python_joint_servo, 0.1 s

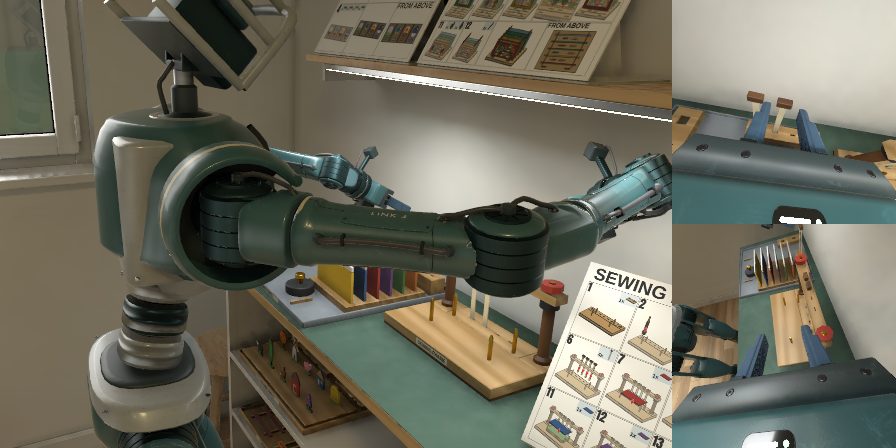R joints 90 43 -82 62 137 -84 -77, 563 -185 300, -7 79 -60, 99 10 1, 47. L joints 66 70 -78 108 23 -46 70, 594 364 196, 87 8 -48, 9 -100 0, 37. Torso joints 451. Base. Camera -128 -950 615, 37 88 -30, 92 -38 2
right.servo_j([1.569, 0.751, -1.423, 1.081, 2.395, -1.467, -1.339])
right.gripper.move(0.047)
left.servo_j([1.147, 1.223, -1.353, 1.882, 0.394, -0.794, 1.229])
left.gripper.move(0.037)
torso.move(0.451)
base.move(0.000, 0.000, 0.000)

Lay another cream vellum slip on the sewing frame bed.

left.servo_j([1.144, 1.195, -1.354, 1.833, 0.397, -0.766, 1.213])
